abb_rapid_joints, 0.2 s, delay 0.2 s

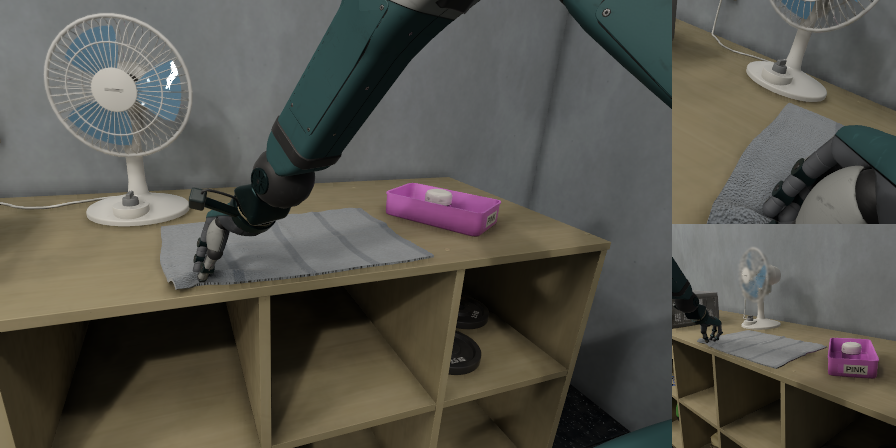R joints -25 40 101 -8 31, 641 310 697, 8 39 -92, 100 1 10, 6, tips 15 36 125, 21 56 126, 5 59 125. Torso joints 399. Camera 14 336 993, 88 -34 -34, -35 -94 4
MoveAbsJ [-25.4,39.6,100.7,-7.8,31.4], vmax, fine, tool0;
g_MoveTo 6.3;
Set_thumb [15.4,36.3,124.8];
Set_index [21.1,56.2,125.7];
Set_middle [4.5,59.1,125.0];
Set_torso [398.9];

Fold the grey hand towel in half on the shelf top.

MoveAbsJ [-25.3,40.0,100.1,-7.2,31.4], vmax, fine, tool0;
g_MoveTo 0.0;
Set_thumb [15.4,44.2,124.1];
Set_index [21.2,48.1,124.6];
Set_middle [4.5,53.5,125.1];
